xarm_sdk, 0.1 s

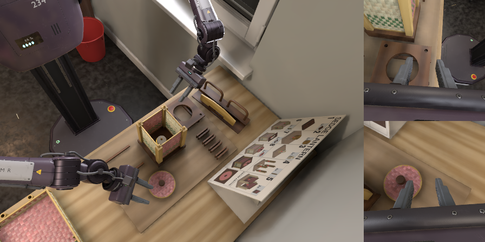R 623 -7 85, 56 43 -71, 61 -79 0, 39. L 389 314 96, 4 -70 -71, -100 -6 0, 42. Base. Camera 786 -75 943, -31 34 -89, 64 76 7
right.set_servo_cartesian([622.6, -7.0, 84.7, 179.9, -45.2, 37.7])
right.set_gripper_position(302)
left.set_servo_cartesian([389.0, 314.4, 95.6, 179.9, -44.9, -86.5])
left.set_gripper_position(321)
base.move(0.0, 0.0, 0.0)

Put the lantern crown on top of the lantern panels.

right.set_servo_cartesian([622.7, -7.0, 84.5, 179.9, -45.2, 37.7])
left.set_servo_cartesian([386.4, 314.3, 76.5, 179.8, -45.0, -88.9])
